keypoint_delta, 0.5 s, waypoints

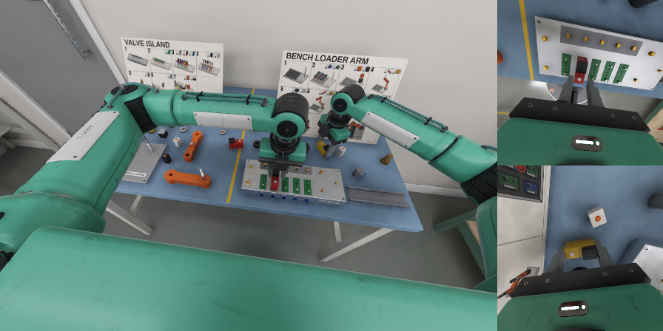R 290 525 469, 1 100 0, 28 0 -96, 56. L 83 447 298, 0 100 0, 99 0 -15, 26. Base. Camera 547, 0 81 59, 100 0 0

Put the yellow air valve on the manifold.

R500479500503500489496501510 L498495515542500488457499514 B500500500
